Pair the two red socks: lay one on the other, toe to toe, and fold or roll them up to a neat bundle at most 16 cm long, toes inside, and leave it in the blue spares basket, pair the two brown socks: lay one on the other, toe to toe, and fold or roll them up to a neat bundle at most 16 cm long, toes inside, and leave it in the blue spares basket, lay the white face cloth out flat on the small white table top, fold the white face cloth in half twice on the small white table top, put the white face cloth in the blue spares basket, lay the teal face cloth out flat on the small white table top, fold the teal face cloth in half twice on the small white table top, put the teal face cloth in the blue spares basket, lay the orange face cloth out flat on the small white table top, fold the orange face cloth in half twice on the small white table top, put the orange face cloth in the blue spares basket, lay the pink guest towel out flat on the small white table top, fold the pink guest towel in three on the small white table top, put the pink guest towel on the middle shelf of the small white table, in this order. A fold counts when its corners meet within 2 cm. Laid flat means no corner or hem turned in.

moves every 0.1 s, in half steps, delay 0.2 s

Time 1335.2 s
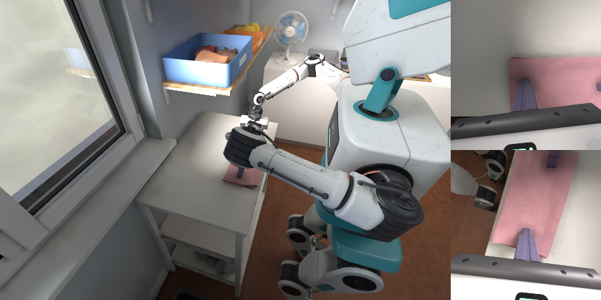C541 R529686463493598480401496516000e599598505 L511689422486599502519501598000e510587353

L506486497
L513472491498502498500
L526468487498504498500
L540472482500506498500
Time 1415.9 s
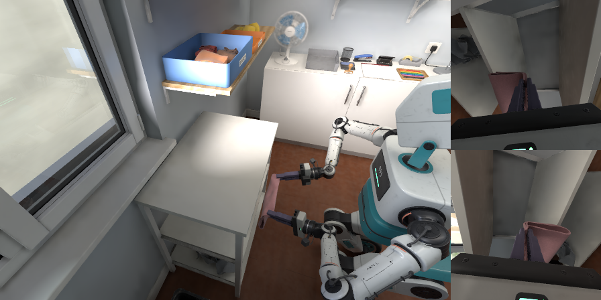C541 R568736462404527505527596501008e663689515 L545735403421526556477403513008e579689303

hold
hold
hold
hold
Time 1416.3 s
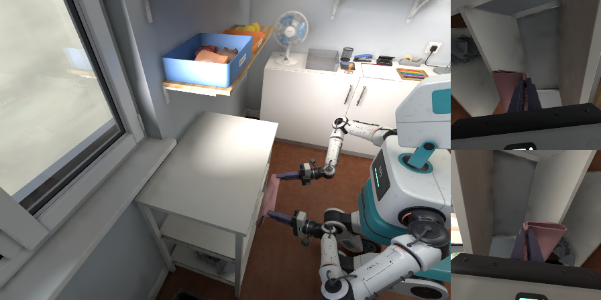C541 R568736462404527505527596501008e663689514 L545736403421526556478403513008e579689303

hold
hold
hold
hold
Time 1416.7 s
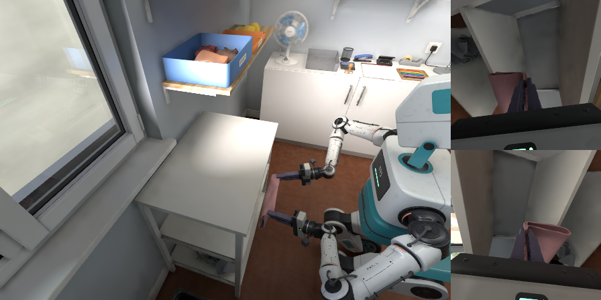C541 R568736462404527505527596501008e663689514 L545736403421526556478403513008e579689303

hold
hold
hold
hold
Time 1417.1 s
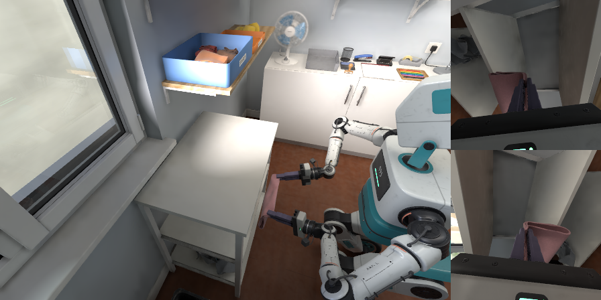C541 R568736462404527505527596501008e663689514 L545736403421526556478403513008e579689303

hold
hold
hold
hold
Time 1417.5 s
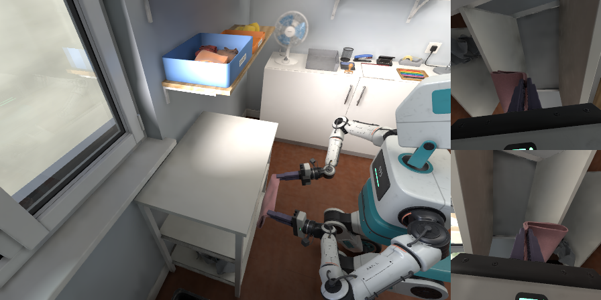C541 R568736462404527505527596501008e663689514 L545736403421526556478403513008e579689303

hold
hold
hold
hold
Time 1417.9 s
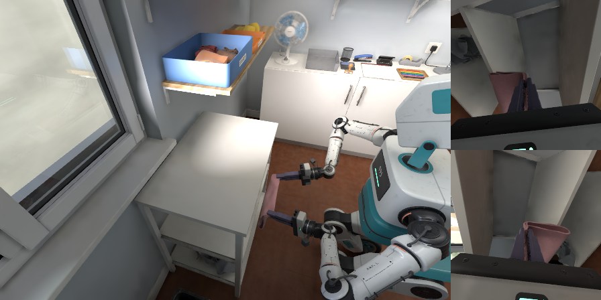C541 R568736462404527505527596501008e663689514 L545736403421526556478403513008e579689303

hold
R500498500e494492499 L500498500
R500490500e496486500 L500492500e500490500
R500482500e500480500 L500482500e500482500
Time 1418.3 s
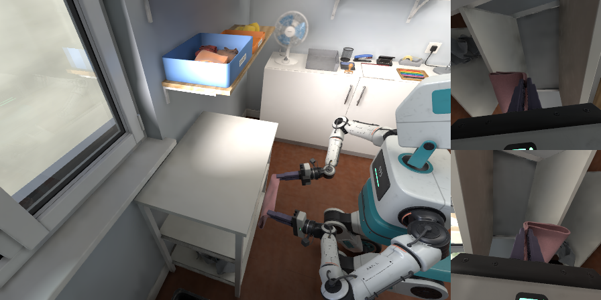C541 R568736462404527505527596501008e663689514 L545735403421526556478403513008e579689303

R502476500e500474500 L502474500e500476500
R502470500e500468500 L500468500e500468500
R500460500e500462500 L500462500e500462500
R500454502e500456502 L500454500e500456498
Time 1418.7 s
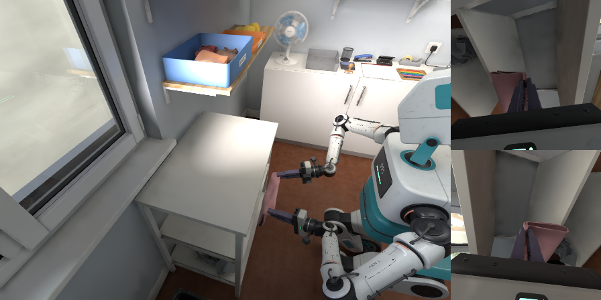C541 R568731462404527505527596501008e662684514 L545731403421526556477403513008e579685303

R500448502e502454502 L500450500e500454498
R500448500e502454502 L498448500e500454498
R500456498e500458500 L500454500e500456500
R500458500e500458500 L500458500e500456500
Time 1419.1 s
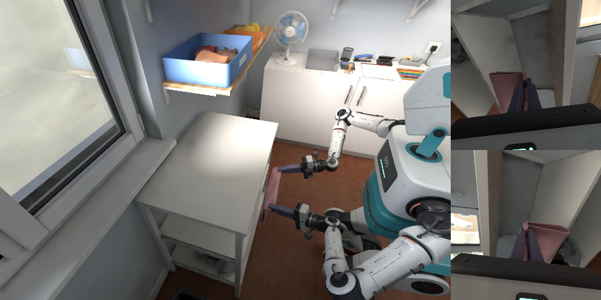C541 R568720462404527506527596501008e662675515 L545720403421526556477403513008e579676303

R500458500e500458500 L500458500e500456500
R500458500e498458500 L500458500e500458500
R500458500e498458500 L500458500e500458500
R500456500e500458500 L500456500e500458500
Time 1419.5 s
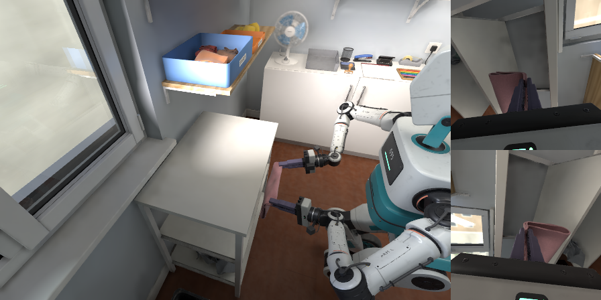C541 R568711462404527505527596501008e663665515 L545711403421526556477403513008e579666303

R500458500e500460500 L500458500e500458500
R500462500e500462500 L500462500e500460500
R500464500e500462500 L500464500e500462500
R500464500e500462500 L500464500e500462500
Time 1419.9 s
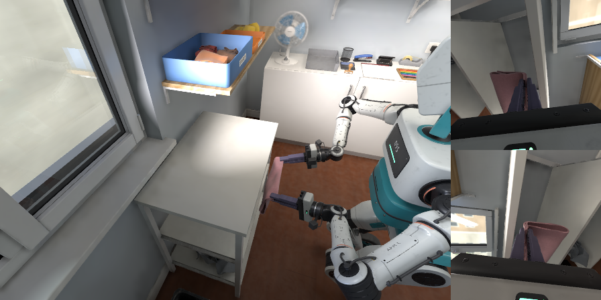C541 R568702462404527505527596501008e662656515 L545701403421526556477403513008e579657303

R500460500e500460500 L500458500e500460500
R500458500e500458500 L500458500e500458500
R500456500e500456500 L500458498e500456500
R500456500e500456500 L500456500e500456500
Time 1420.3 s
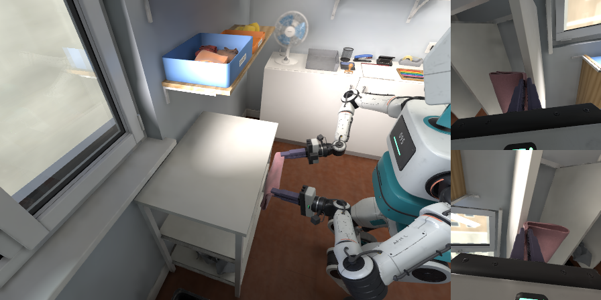C541 R568693462404527505527596501008e662647515 L545693403421526556478403513008e579648303

R500456500e500456500 L500454500e500456500
R500456500e500456500 L500456500e500456500
R500456500e500456500 L500458500e500456500
R500456500e500456500 L500456500e500456500
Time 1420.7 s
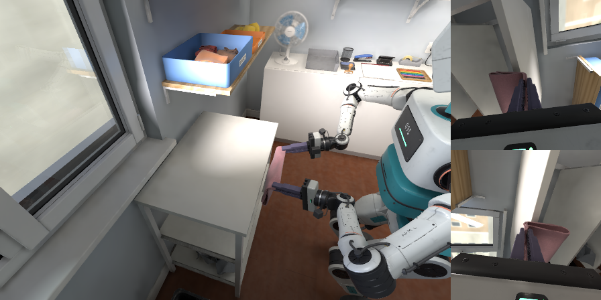C541 R568683462404527505527596501008e662638515 L545683403421526556477403513008e579639303

R500456500e500458500 L500458500e500458500
R500460500e500460500 L500460500e500460500
R500460500e500460500 L500460500e500460500
R500460500e500458500 L500458500e500458500
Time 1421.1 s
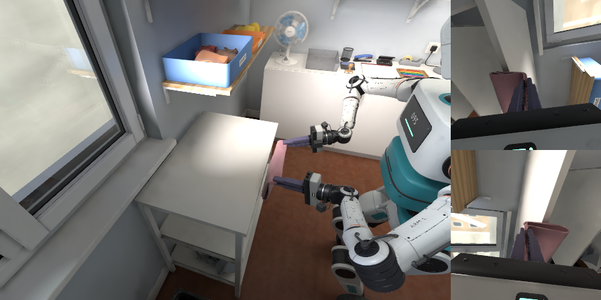C541 R568673462404527505527596501008e662626515 L545673403421526556477403513008e579627303

R500456500e500456500 L500456500e500456500
R500456500e500456500 L500456500e500456500
R500458500e500458500 L500458500e500458500
R500462500e500460500 L500462500e500460500
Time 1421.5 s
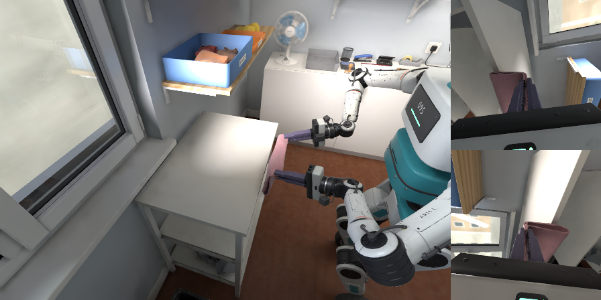C541 R568664462404527505527596501008e662619515 L545664403421526556477403513008e579620303

R500470500e498462498 L500470500e500462502
R500478500e498472498 L500478500e500472502
R500484500e500482500 L500486500e500484500
L500492500
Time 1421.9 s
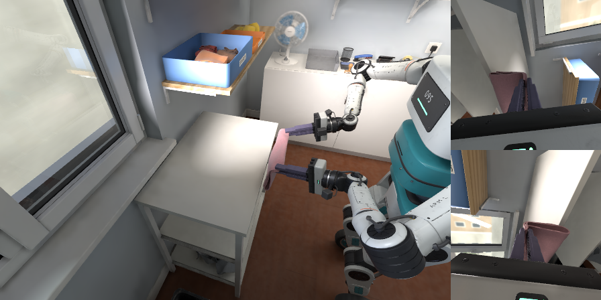C541 R568657462404527505527596501008e662610515 L545656403421526556478403513008e579611303

hold
hold
hold
hold
hold
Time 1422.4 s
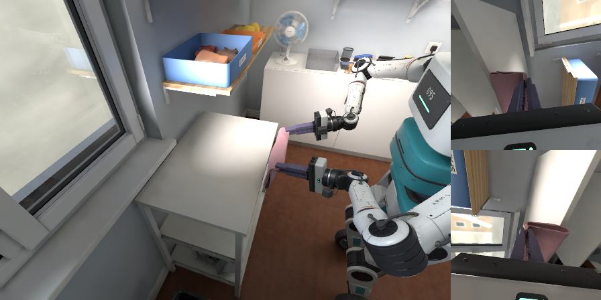C541 R568656462404527505527596501008e662608514 L545655403421526556477403513008e579609303

R485494506500500502500 L488498503
R471490511 L471494507
R454490513500498502500 L456492513502500502500
R444488516 L446492514
R442492516500500502500e475488493 L442494516e489484513
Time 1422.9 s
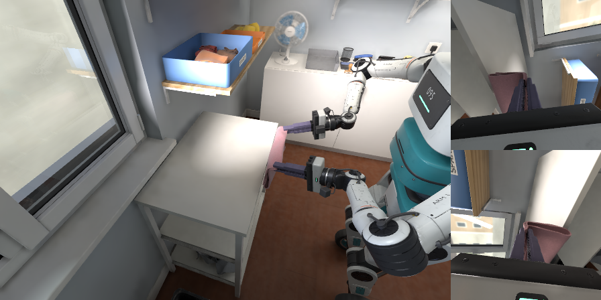C541 R565655463404526505527596501008e661607514 L542655404421526556478403513008e579608303

R442494516e471490491 L442496516500500502500e488484515
R440498520500500502500e475494489 L444498516e490490517
R440498520e475496489 L444500518502500502500e492494519
R440500520e473496487 L442498520
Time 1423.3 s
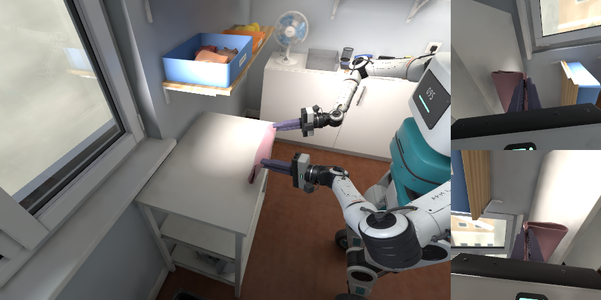C541 R552653467403525505525597501008e656605513 L530654408420524556479403512008e577605306

R442502520e473500485 L440498520
R444502520500500502500e475500485 L440500520
R446504520 L439502522
R446504520 L439502522
